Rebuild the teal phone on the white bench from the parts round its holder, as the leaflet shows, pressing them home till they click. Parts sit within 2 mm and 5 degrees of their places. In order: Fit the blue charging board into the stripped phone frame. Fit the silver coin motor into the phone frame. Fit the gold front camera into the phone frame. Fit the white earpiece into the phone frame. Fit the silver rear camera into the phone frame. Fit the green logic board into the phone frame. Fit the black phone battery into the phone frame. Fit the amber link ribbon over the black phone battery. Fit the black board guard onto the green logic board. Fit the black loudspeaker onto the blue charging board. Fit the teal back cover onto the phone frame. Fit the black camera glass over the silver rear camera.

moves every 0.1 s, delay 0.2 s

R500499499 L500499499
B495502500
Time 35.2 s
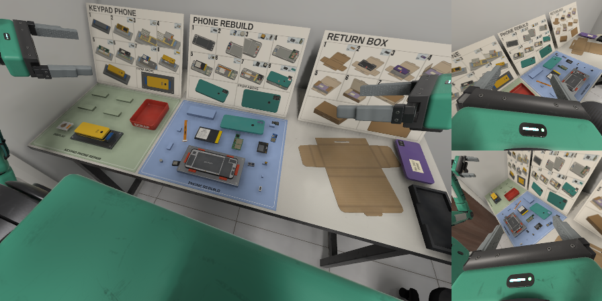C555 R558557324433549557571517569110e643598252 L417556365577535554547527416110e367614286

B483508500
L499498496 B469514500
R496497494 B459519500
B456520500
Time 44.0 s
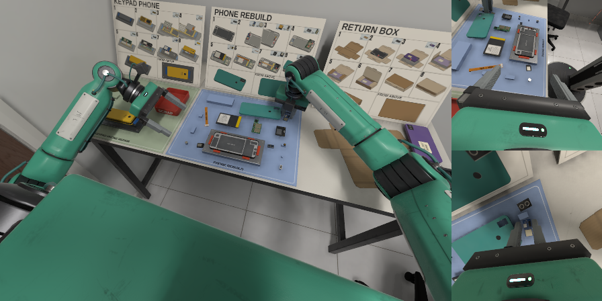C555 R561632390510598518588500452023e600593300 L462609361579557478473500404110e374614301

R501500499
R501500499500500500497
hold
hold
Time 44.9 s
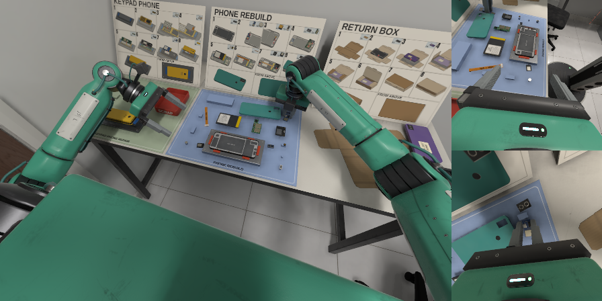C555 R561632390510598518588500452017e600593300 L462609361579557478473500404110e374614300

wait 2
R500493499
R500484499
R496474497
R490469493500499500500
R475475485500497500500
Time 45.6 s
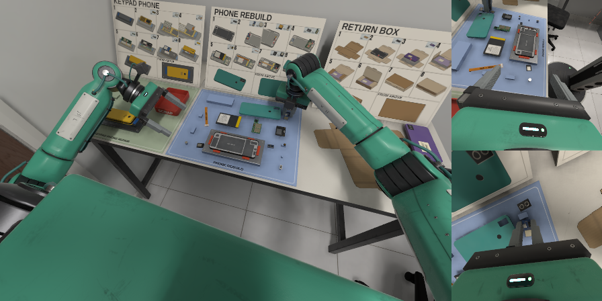C555 R561629390510598518588500452018e601591300 L462609361579557478473500404110e374614300

R462484478500496500500
R455490475500496500500e491496506
R454491475500496500500e490492508
R454492474500496500500e490488509
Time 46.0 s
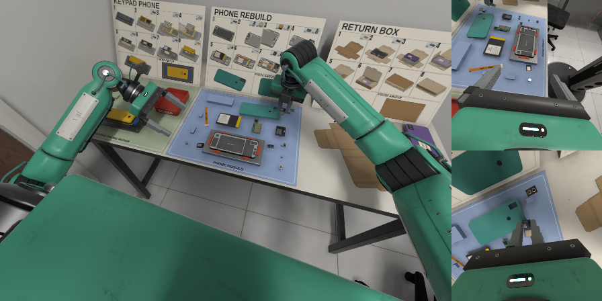C555 R553620386509598518589500454018e599589302 L462609361579557478473500404110e373614300

R453494474500496501500e487488510
R453496474499496501500e485485511
R454498474499496500500e482489510
R454499474500495500500e480490510
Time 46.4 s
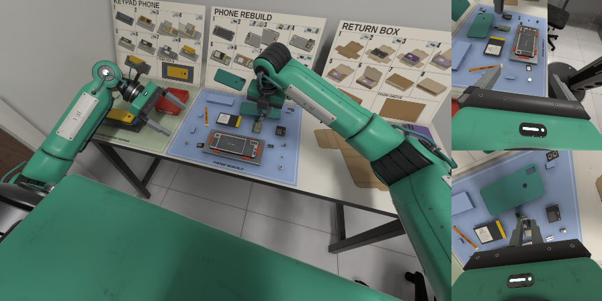C555 R531616374509598520592500460018e595584306 L462608361579557478473500404110e374614301

R454502474500495501500e478490510
R454503474500496501500
R455505475500496500500
R458507477500496500500
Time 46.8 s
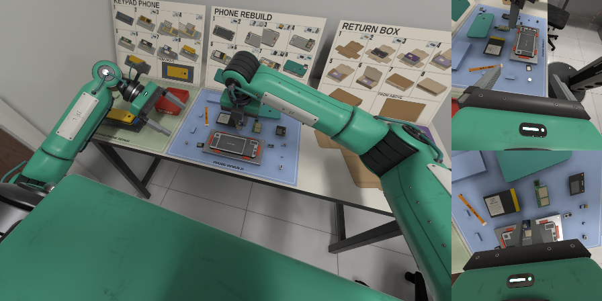C555 R511616363507598520594500467018e587579310 L462608361579557478473500404110e374614301

R465508482500497501500e476498505
R480511492500498501500e487493504
R494512500e495495502
R500508502
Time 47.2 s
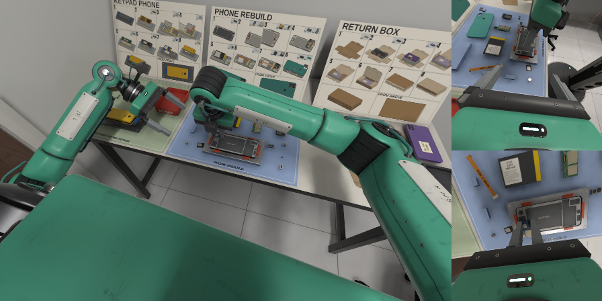C555 R493619354506598520596500472018e576579313 L462608361579557478473500404110e374614301

R501502501
hold
hold
R502502501
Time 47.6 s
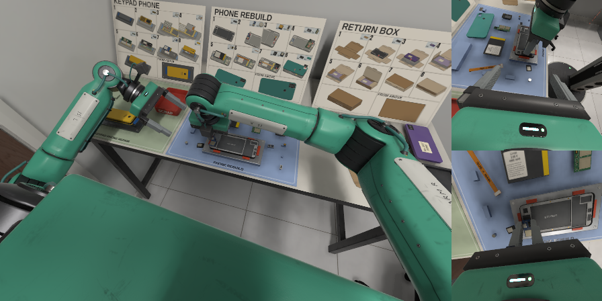C555 R491623355505598520596500472018e575579313 L462609361579557478473500404110e374614301

R502505502
R502506503500499500500
R502506502
hold
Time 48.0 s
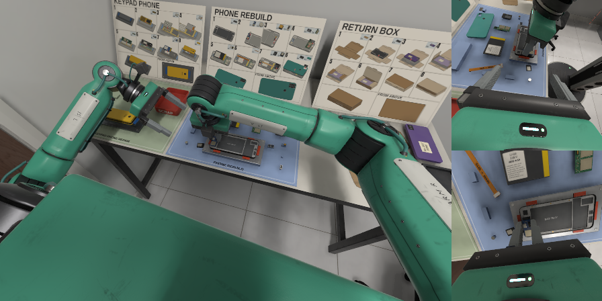C555 R491625356506598520596500473018e575579313 L462609361579557478473500404110e374614301

R501501499500500500514
R500499499500500500503
hold
R500499499500500500497
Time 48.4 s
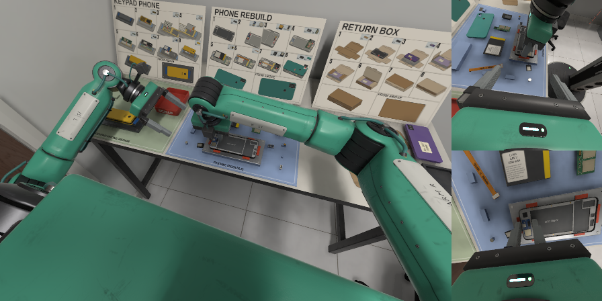C555 R491626356505598520596500473031e575580313 L462609361579557478473500404110e374614301

hold
R501499499500500500497
hold
hold
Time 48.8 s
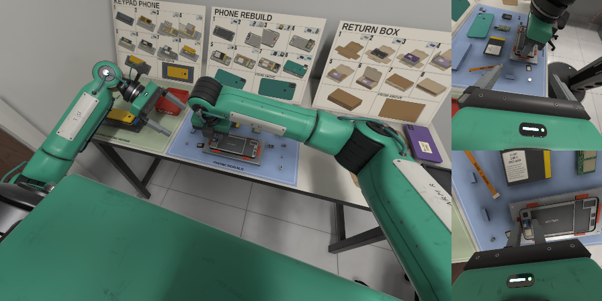C555 R491626356505598520596500473024e575580313 L462609361579557478473500404110e374614301

hold
R501498498
R501497498
hold
hold
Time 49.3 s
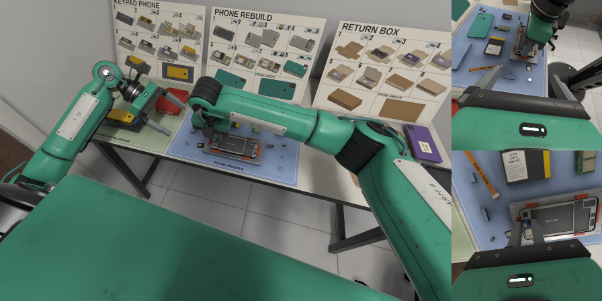C555 R491626356505598519596500473021e575580313 L462609361579557478473500404110e374614301

R501499499500500500478
hold
hold
hold
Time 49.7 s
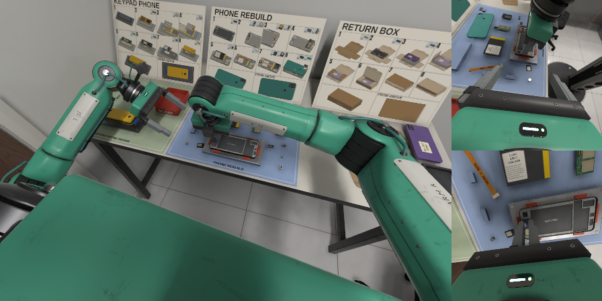C555 R492626356506598519596500473000e575579313 L462609361579557478473500404110e374614301

R500499499
R500501499
R500503499
R501504499
R501503498
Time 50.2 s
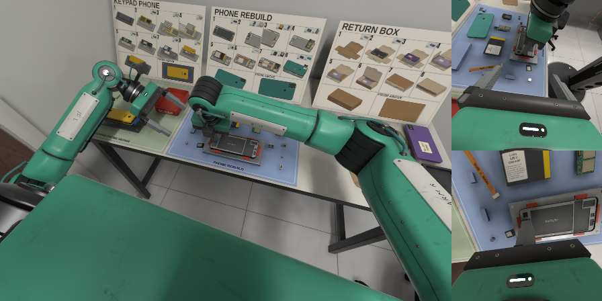C555 R492626356506598519596500473000e575580313 L462609361579557478473500404110e374614301

R501502498
hold
hold
R501493495501499500500 L499503495500500501460
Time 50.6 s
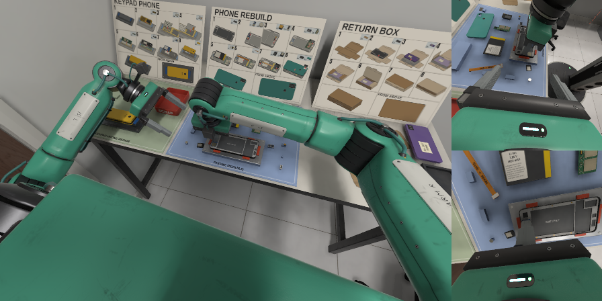C555 R491627356505598520596500473000e575580313 L462609361579557478473500404110e374614301

R502486491502497501500 L498509491500500502460
R510482489504492502500 L499515487501500502460
R518484491506486503500 L501519486501500502460
R522489496507484504500 L504518490500500502460
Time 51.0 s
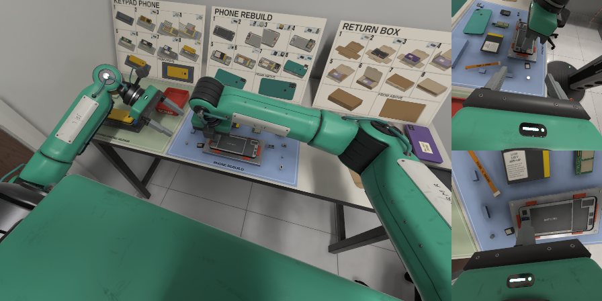C555 R492624354504597522597502477000e577579312 L462612359578559478473500404074e373614298

R522493498508484505500 L506514495
R522494498508483505500 L504508498
R522494497508483504500 L501502498
R522494498508483504500
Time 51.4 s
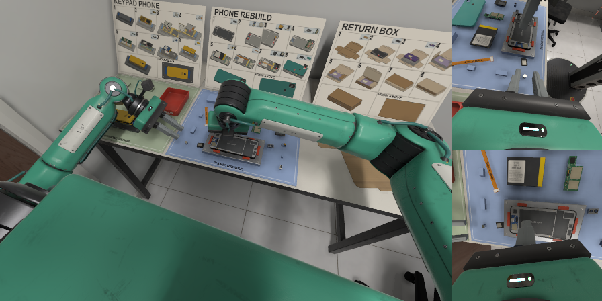C555 R500620353493595531600508497000e592578309 L463618356577560478473500404026e372616294

R522494497508484504500
R523494497508484505500
R523494497508483505500
R523494497508483504500
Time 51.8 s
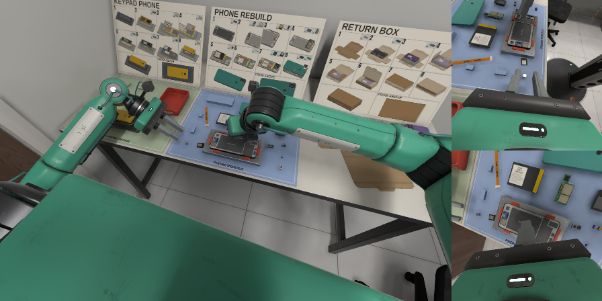C555 R510617352476589540595513527000e608579301 L463619355577560478473500404026e372616294

R522495497507484504500
R522495497507484505500
R522494497508483505500
R523494497508483504500
